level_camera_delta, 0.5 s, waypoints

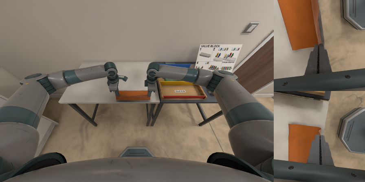R 99 611 433, 0 100 0, 1 0 -100, 2. L -157 609 434, 0 100 0, 0 0 -100, 2. Base. Head 0 52. Camera 688, 0 79 61, 100 0 0

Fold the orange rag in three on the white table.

R500503528490500500498 L498504526490499500498 B500500500 E500500
